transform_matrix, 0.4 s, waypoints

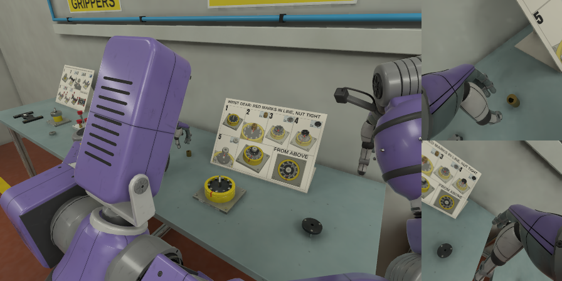R 526 -339 1170, 0 0 -100, 100 0 0, 96, tips 15 -12 123, 21 106 124, 4 106 125, -13 107 122. L 678 375 916, 0 0 -100, -100 -1 0, 40, tips 15 -19 124, 24 -74 125, 6 -74 125, -10 -41 66. Base. Camera -48 -334 1463, 71 53 -47, 59 -81 -2
right matrix: 0.000 1.000 0.000 0.526 1.000 0.000 0.000 -0.339 0.000 0.000 -1.000 1.170; gripper: 0.096; thumb: 0.015 -0.012 0.123; index: 0.021 0.106 0.124; middle: 0.004 0.106 0.125; ring: -0.013 0.107 0.122
left matrix: 0.010 -1.000 0.001 0.678 -1.000 -0.010 0.000 0.375 0.000 -0.001 -1.000 0.916; gripper: 0.040; thumb: 0.015 -0.019 0.124; index: 0.024 -0.074 0.125; middle: 0.006 -0.074 0.125; ring: -0.010 -0.041 0.066
base: 0.000 0.000 0.000

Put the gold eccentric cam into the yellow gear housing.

right matrix: 0.000 1.000 -0.001 0.526 1.000 0.000 0.000 -0.339 0.000 -0.001 -1.000 1.170
left matrix: 0.000 -1.000 0.000 0.676 -1.000 0.000 0.000 0.345 0.000 0.000 -1.000 0.917; index: 0.024 -0.074 0.126; ring: -0.010 -0.040 0.066
